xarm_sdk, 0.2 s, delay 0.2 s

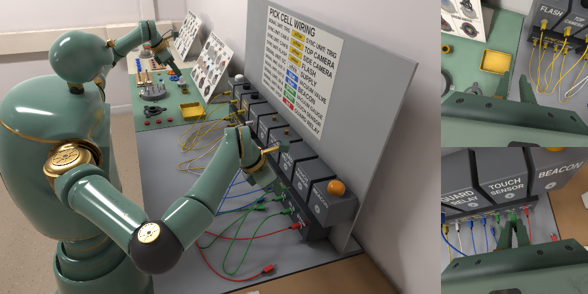R 598 -320 178, 57 0 -82, 0 -100 0, 12. L 454 382 257, 50 0 -87, 0 -100 0, 22. Camera 281 -844 742, 23 78 -58, 96 -29 0
right.set_servo_cartesian([598.0, -320.5, 178.1, 179.9, -35.1, 0.0])
right.set_gripper_position(89)
left.set_servo_cartesian([454.1, 382.0, 256.7, -179.9, -29.9, -0.1])
left.set_gripper_position(168)

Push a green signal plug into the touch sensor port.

right.set_servo_cartesian([621.2, -322.4, 174.3, 180.2, -35.7, -0.2])
right.set_gripper_position(0)
left.set_servo_cartesian([454.9, 382.2, 256.1, -179.9, -29.9, -0.2])
